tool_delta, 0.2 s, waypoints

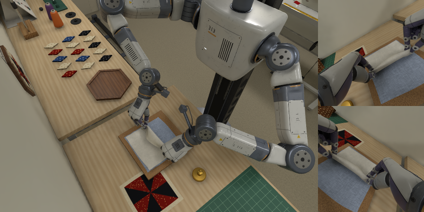R -64 810 476, 17 97 -18, -70 -1 -72, 0, tips 13 37 125, 20 50 125, 6 45 63, -10 43 56, -22 42 51. L 35 808 357, -14 97 20, 85 1 53, 0, tips 15 -37 125, 16 -53 126, 6 -45 63, -10 -43 56, -22 -42 51. Base. Camera 859, 0 81 58, 100 0 0

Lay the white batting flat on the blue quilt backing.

R499496508501500501500t504518494i499485494m500500500r500500500l500500500 L499505509498500500500t502482493i503517493m500500500r500500500l500500500 B500500500
